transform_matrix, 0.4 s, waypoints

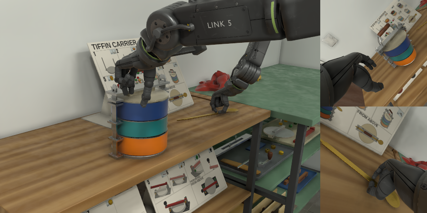R 404 -349 2, 8 8 -99, 72 -70 0, 3, tips 15 27 91, 15 47 93, 5 38 53, -9 36 47, -18 35 43. L 557 247 214, 15 -13 -98, -74 65 -19, 46, tips 13 -10 105, 20 -69 105, 6 -69 105, -8 -34 56, -18 -33 50. Base. Camera 366 941 414, 19 -94 -29, -98 -21 3
right matrix: 0.693 0.717 0.075 0.404 0.713 -0.697 0.077 -0.349 0.108 0.000 -0.994 0.002; gripper: 0.003; thumb: 0.015 0.027 0.091; index: 0.015 0.047 0.093; middle: 0.005 0.038 0.053; ring: -0.009 0.036 0.047; little: -0.018 0.035 0.043
left matrix: -0.662 -0.735 0.146 0.557 -0.750 0.650 -0.126 0.247 -0.002 -0.193 -0.981 0.214; gripper: 0.046; thumb: 0.013 -0.010 0.105; index: 0.020 -0.069 0.105; middle: 0.006 -0.069 0.105; ring: -0.008 -0.034 0.056; little: -0.018 -0.033 0.050
base: 0.000 0.000 0.000

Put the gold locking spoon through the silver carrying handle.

right matrix: 0.725 0.688 0.025 0.405 0.688 -0.726 0.029 -0.346 0.038 -0.004 -0.999 0.002; gripper: 0.011; thumb: 0.015 0.021 0.091; index: 0.014 0.056 0.092; middle: 0.005 0.037 0.057; ring: -0.009 0.036 0.048; little: -0.017 0.033 0.045
left matrix: -0.662 -0.735 0.146 0.557 -0.750 0.650 -0.127 0.247 -0.002 -0.193 -0.981 0.214; little: -0.017 -0.033 0.050
